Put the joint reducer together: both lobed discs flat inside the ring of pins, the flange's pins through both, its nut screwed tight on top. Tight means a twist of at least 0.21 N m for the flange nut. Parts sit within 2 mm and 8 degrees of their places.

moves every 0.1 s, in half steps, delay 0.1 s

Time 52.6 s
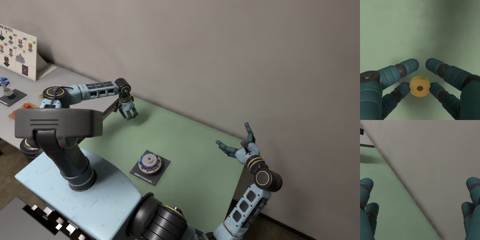C548 R559671381471520594584458535112t519434631i519566631m481566631r481434631e531707288 L433732464500600500424500565007t519514629i519491627m481480630r481520631e376658415

L508490479
L517480456
L529468429
L536458412
L541454402500502500500
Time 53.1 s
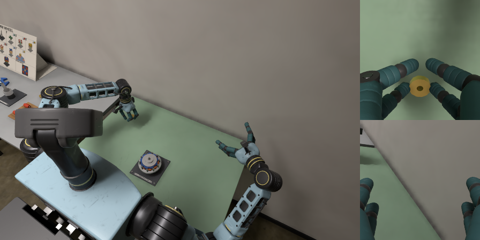C548 R559671381471520594584458535112t519434631i519566631m481566631r481434631e531707288 L435730459500600500424500565007t519514629i519491627m481480630r481520631e374657415

L542452398e494480500
L543452395e501478502
L543454395
L543458395498502501500
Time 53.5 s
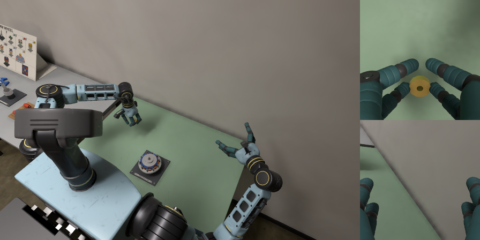C548 R559671381471520594584458535112t519434631i519566631m481566631r481434631e532707288 L442723443500600501424500565007t519514629i519491627m481480630r481520631e372654415

L543462395
L544470397
L542478398
L541486400
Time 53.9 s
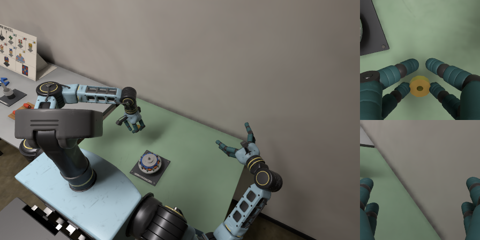C548 R559671381471520594584458535112t519434631i519566631m481566631r481434631e532707288 L449717427500600501425499566007t519514629i519491627m481480630r481520631e374652415

L541492402
L541498402
L540500405498502501500
L540500405e559498508
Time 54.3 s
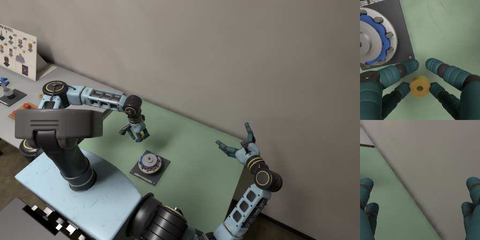C548 R559671381471520594584458535112t519434631i519566631m481566631r481434631e532707288 L456715411500600501425499566007t519514629i519491627m481480630r481520631e380652417

L538500405
L538502405499502498500
L536508412
L525520430
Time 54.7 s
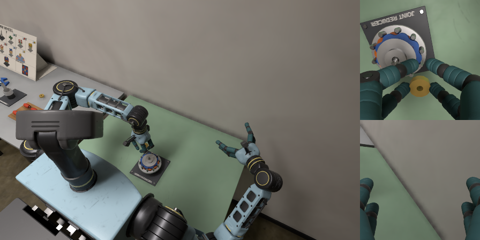C548 R559671381471520594584458535112t519434631i519566631m481566631r481434631e532708288 L462716396499600501425499566007t519514629i519491627m481480630r481520631e390652418

L517528455
L507524477
hold
hold
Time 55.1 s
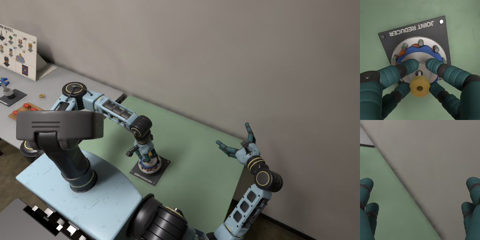C548 R559671381471520594584458535112t519434631i519566631m481566631r481434631e532708288 L466719387500600500426499567007t519514629i519491627m481480630r481520631e397654417

hold
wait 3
L496500501
hold
hold
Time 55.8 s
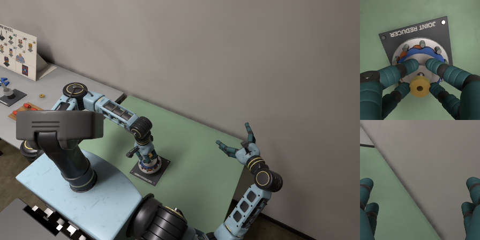C548 R559671381471520594584458535112t519434631i519566631m481566631r481434631e532708288 L466720387500600500426500567007t519514629i519491627m481480630r481520631e397654417

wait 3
L497500499
L497502499
L497506499
L497508499
L497510499
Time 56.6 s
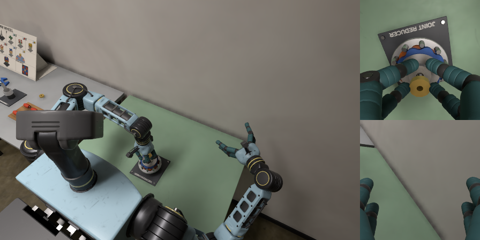C548 R559671381471520594584458535112t519434631i519566631m481566631r481434631e532708288 L466721387500600500426500567007t519514629i519491627m481480630r481520631e397654417

L497512499
L497514499
L497512499
L497508499
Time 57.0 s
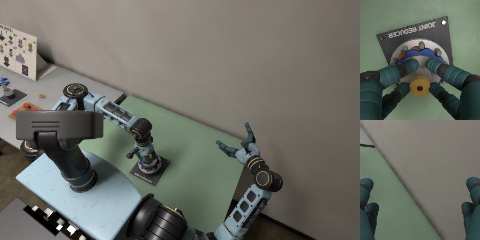C548 R559671381471520594584458535112t519434631i519566631m481566631r481434631e532708288 L466723387500600500426500567007t519514629i519491627m481480630r481520631e397655417

L497504499
hold
hold
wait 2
L496500499500512500500
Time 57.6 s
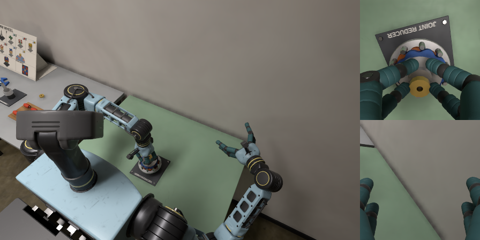C548 R559671381471520594584458535112t519434631i519566631m481566631r481434631e532708288 L466724387500600500426500567007t519514629i519491627m481480630r481520631e397656417

L492500501500526500500t500493497i500511495m500522491r500478490
L491500505500554500500t500483491i500524485m500536480r500464479
L489500510500580500500t500480488i500528479m500542472r500459472
L488500515500610500500t500484491i500522484e492484501
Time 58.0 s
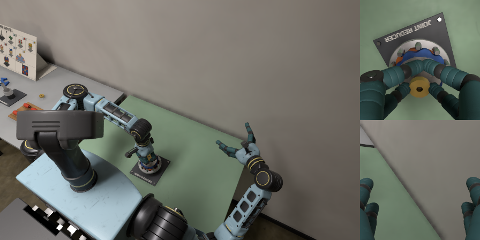C548 R559671381471520594584458535112t519434631i519566631m481566631r481434631e532708288 L466724388500600500438500579000t519509626i519498624m481481630r481518630e396656417

L489500518500630500500
L494500521500644500500m500541473
L497500524500650500500
L503500522502652499500i500520485
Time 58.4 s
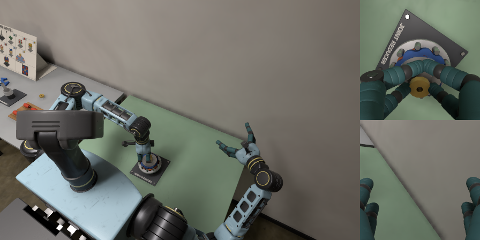C548 R559671381471520594584458535112t519434631i519566631m481566631r481434631e532708288 L465724391500600500504500600000t519508626i519499623m481481630r481518630e394654418

L507500521502652499500
L511498520502652499500e515486499
L514498516502652499500
L518498511502652499500
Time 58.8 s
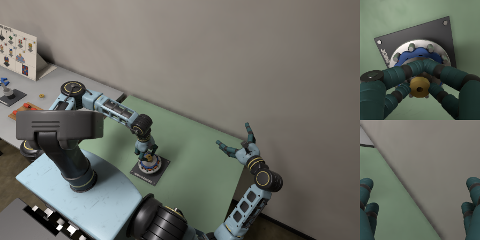C548 R559671381471520594584458535112t519434631i519566631m481566631r481434631e532708288 L466724394500600500577500564000t519508626i519499623m481481630r481518630e395652418

L519500506502652499500
L520500502500652500500
L520500498500652500500
L521500493499652498500e525490498
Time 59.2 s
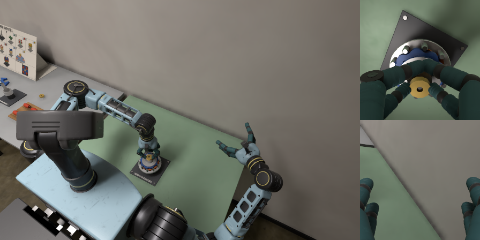C548 R559671381471520594584458535112t519434631i519566631m481566631r481434631e532708288 L470724395499600500599501487000t519508626i519499623m481481630r481518630e398651417

L517498488499652498500e525490498
L514498485499652498500
L511500482501652497500
L508500479501652497500r500459473
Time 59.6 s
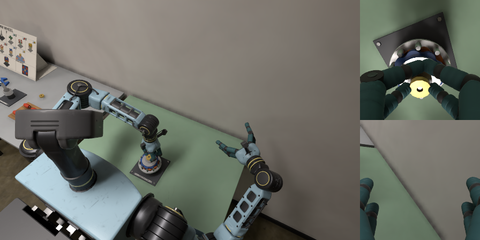C548 R559671381471520594584458535112t519434631i519566631m481566631r481434631e532707288 L473724393499600500557500418000t519508626i519499623m481481630r481518630e402650417

L503498476499652498500
L496498476500652500500
L492500477500652500500
L489500478500652500500
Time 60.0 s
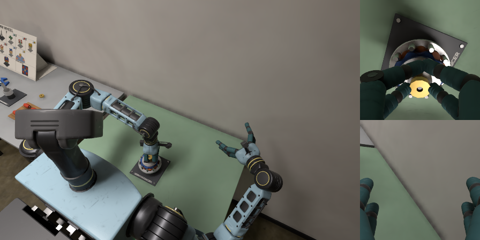C548 R559671381471520594584458535112t519434631i519566631m481566631r481434631e532707288 L473724390500600500477500403000t519508626i519499623m481481630r481518630e404650416

L483500480500652500500e496492501
Re496496499 L480500484500652500500e494488500
L477500489500650500500
L477500493500640500500
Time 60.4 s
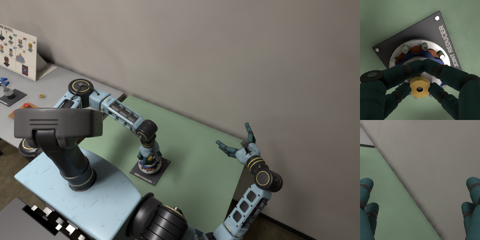C548 R559671381471520594584458535112t519434631i519566631m481566631r481434631e531707288 L471724387500600501413501451000t519508626i519499623m481481630r481518630e404649416

L478498497500624500500
L483498499501596502500
L487500500501570502500
L491500499501542502500
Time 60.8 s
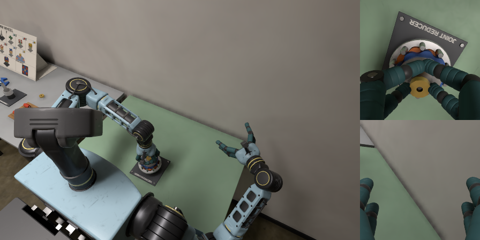C548 R559671381471520594584458535112t519434631i519566631m481566631r481434631e531707288 L468724386501600500401501515000t519508626i519499623m481481630r481518630e402647417

hold
hold
L497498499
hold
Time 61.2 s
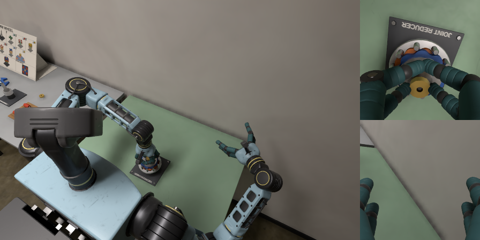C548 R559671381471520594584458535112t519434631i519566631m481566631r481434631e531707288 L468724386500600501404500528000t519508626i519499623m481481630r481518630e401647417

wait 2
L497500499500494500500t500488494i500517489m500537477r500463477
L499500498500486500500t499500500i500501500m500521491r500479491
L503500497500468500500t500515505i500480507m500499500r500502500
L506500498500446500500t500520505i500473507m500490501r500511501
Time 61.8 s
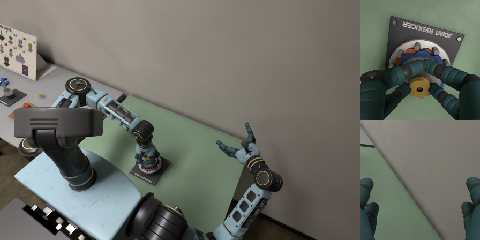C548 R559671381471520594584458535112t519434631i519566631m481566631r481434631e531707288 L468724386500600500403500524000t519510626i519498624m481481630r481519630e401647417

L513500500499412498500m500489501r500512501
L518500503499382498500i500484503m500489501r500512501e512504498
L519498506499362498500m500495500r500505500
L520498508500352500500m500499500r500501500
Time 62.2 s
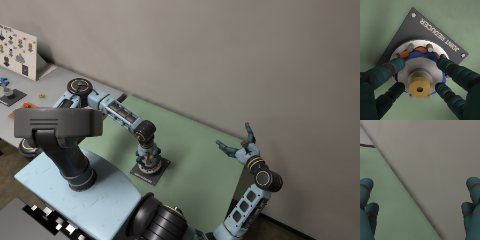C548 R559671381471520594584458535112t519434631i519566631m481566631r481434631e531707288 L470724386500600500403500476039t519528631i519473631m481470631r481530631e403648417

L517498513500348500500r500498500
L514500516500348500500
L507500521502348499500m500501500
L503498522501348497500e496504501
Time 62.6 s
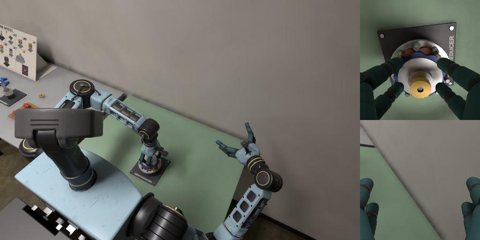C548 R559671381471520594584458535112t519434631i519566631m481566631r481434631e531707288 L473724389499600500452499412041t519529631i519471631m481470631r481529631e405649416

L499498523501348497500e491500503
L495498523501348497500
L489500523500348500500
L485500520500348500500
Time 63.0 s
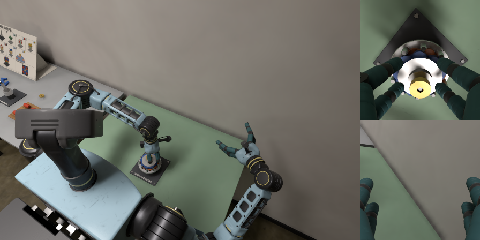C548 R559671381471520594584458535112t519434631i519566631m481566631r481434631e532707288 L474724392500600500533500406041t519529631i519471631m481471631r481529631e404650417

L480500517500348500500
L478500511500348500500
L475500506500348500500e478500503
L473498502500346500500
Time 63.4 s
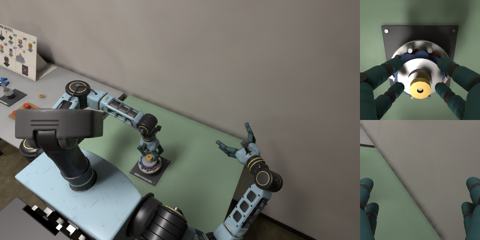C548 R559671381471520594584458535112t519434631i519566631m481566631r481434631e532707288 L471724395500600500592500462041t519529631i519471631m481471631r481529631e400651417

L474498498500346500500
L475498494500346500500
L477500489500348500500
L478500484500348500500
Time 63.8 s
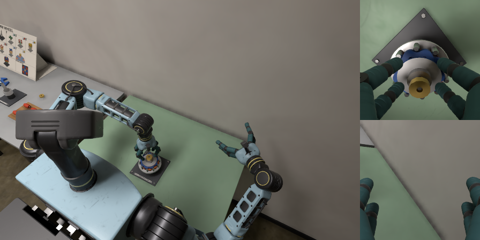C548 R559671381471520594584458535112t519434631i519566631m481566631r481434631e532708288 L467724395501600500590499544041t519529631i519471631m481471631r481529631e396651417

L483500480500348500500
L486500477498348501500e494510500
L492500475498348501500e502510499
L496500476498350501500e508506499
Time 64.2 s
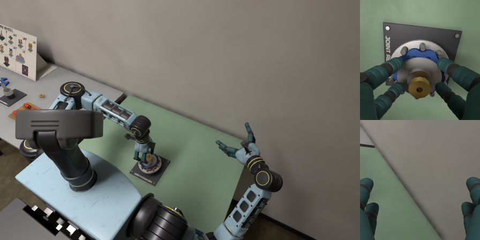C548 R559671381471520594584458535112t519434631i519566631m481566631r481434631e532707288 L465724392500600500528500596041t519529631i519471631m481471631r481529631e394653418

L501500477500360500500e508512499
L504498480500378500500t500494500i500506500m500506500r500494500e510512499
L503498484500406500500t500488500i500512500m500512500r500488500e510508499
L503500489500434500500t500488500i500512500m500512500r500488500
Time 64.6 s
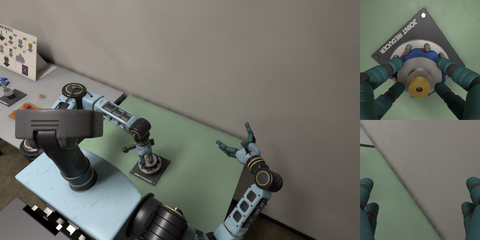C548 R559671381471520594584458535112t519434631i519566631m481566631r481434631e532707288 L465724389500600500455500589037t519526631i519473631m481473631r481527631e395655417

L500500494500460500500r500492500
L499500498500478500500t500493497i500512496m500512496r500488496
L498500501500498500500t500485492i500525487m500527487r500473487
L497500503500520500500t500476486i500536475m500541474r500460474
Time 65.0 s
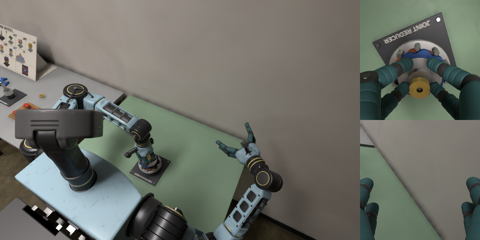C548 R559671381471520594584458535112t519434631i519566631m481566631r481434631e532707288 L465724388500600500436500576012t519514630i519486630m481480631r481519631e396655417

L494498506500550500500t500478487i500532476m500543471r500458471
L491498511500580500500t500484490i500524482r500458471
L492498515500608500500i500523483m500542471
L494498519500630500500
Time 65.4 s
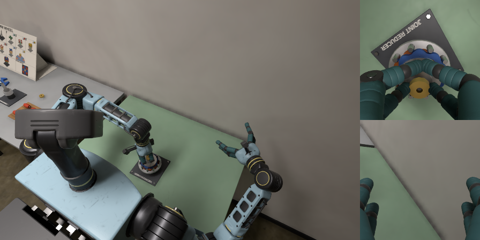C548 R559671381471520594584458535112t519434631i519566631m481566631r481434631e532707288 L465724389500600500460500591000t519507626i519497624m481481631r481518630e396655417

L497498522500642500500
L501498523500648500500e496486501
L507498521500648500500e504486501
L511498520502648499500e509482501
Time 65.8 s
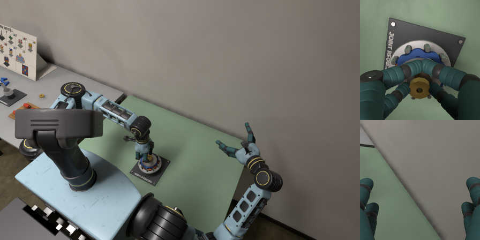C548 R559671381471520594584458535112t519434631i519566631m481566631r481434631e532707288 L465724392500600500534500594000t519507626i519497624m481481631r481518630e394654417

Re503500501 L514498516501650497500
L517498513499650498500
L520498508500650500500
L520498504500648500500
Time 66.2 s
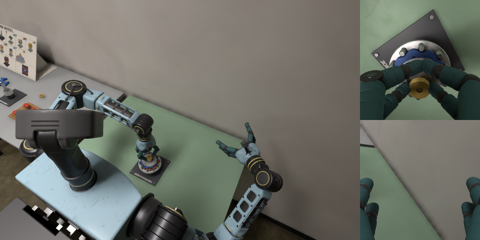C548 R559671381471520594584458535112t519434631i519566631m481566631r481434631e532707288 L467724395500600500592500539000t519507626i519497624m481481631r481518630e396651417

L521498499502648499500
L521498493499650498500
L518498490499650498500
L516498486499650498500
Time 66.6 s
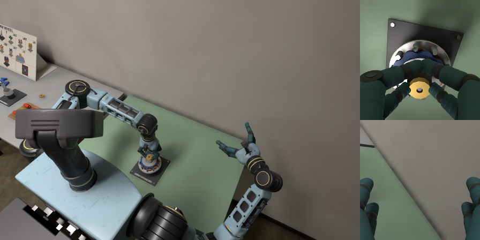C548 R559671381471520594584458535112t519434631i519566631m481566631r481434631e532707288 L471724395499600500591500460000t519507626i519497624m481481631r481518630e400651417

L513498483499650498500
L508498480500650500500
L503498478500650500500
L501498477500650500500e513492500
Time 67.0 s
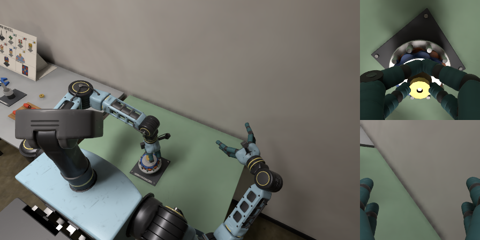C548 R559671381471520594584458535112t519434631i519566631m481566631r481434631e532707288 L474724392500600500532500405000t519507626i519497624m481481631r481518631e403651417

L494498477500650500500e508490499
L491498478500650500500e504490499
L485498480500648500500e496490501
L482498483500648500500e492494503
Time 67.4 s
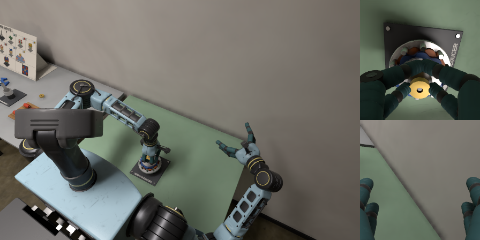C548 R559671381471520594584458535112t519434631i519566631m481566631r481434631e531707288 L473724388500600500453500412000t519507626i519497624m481481631r481518631e405649416

L479498486500648500500e490490501
L476498491500648500500
L477498495500638500500
L478498499501622502500
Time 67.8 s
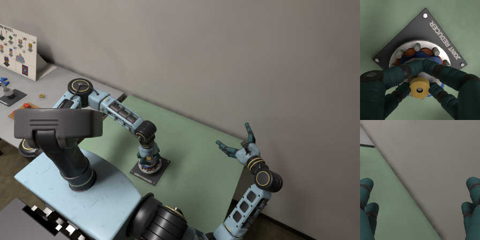C548 R559671381471520594584458535112t519434631i519566631m481566631r481434631e531707288 L470724386501600500404501473000t519507626i519497624m481481631r481518631e404648417

L481498500501596502500
L485498501501570502500
L492498501500542500500
hold
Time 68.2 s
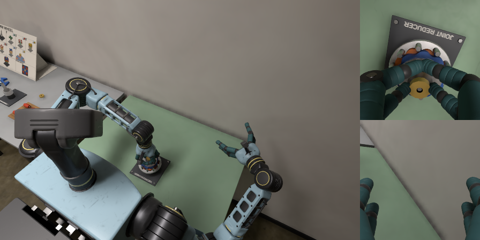C548 R559671381471520594584458535112t519434631i519566631m481566631r481434631e531707288 L468725386500600500403500525000t519507626i519497624m481481631r481518631e401647417

hold
hold
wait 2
L498498501500494500500t500485491i500523484m500541472r500459472
L500498500500486500500t500492496i500513492m500532482r500468482
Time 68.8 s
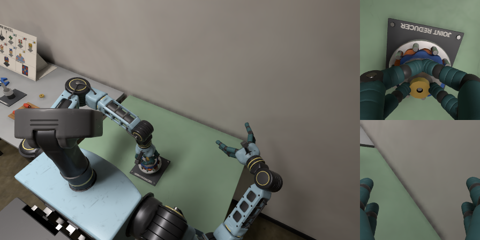C548 R559671381471520594584458535112t519434631i519566631m481566631r481434631e531707288 L468724386500600500405500530000t519507626i519497624m481481631r481518631e401647417

L504498499500468500500t500509503i500492503m500510496r500491496
L506498500500446500500t500520505i500476506m500492500r500509500
L513498500500412500500t500521505i500474507m500489501r500511501
L518498503500382500500i500479505m500488501r500512501
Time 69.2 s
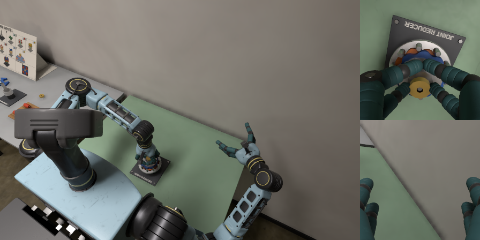C548 R559671381471520594584458535112t519434631i519566631m481566631r481434631e531707288 L468724386500600500401500517006t519514628i519492626m481480631r481520631e402648417

L520500504500362500500m500492501r500507501e518506498
L520500508500352500500m500498500r500502500e516504499
L516500511502348499500e510504499
L512500517502346499500e506506500
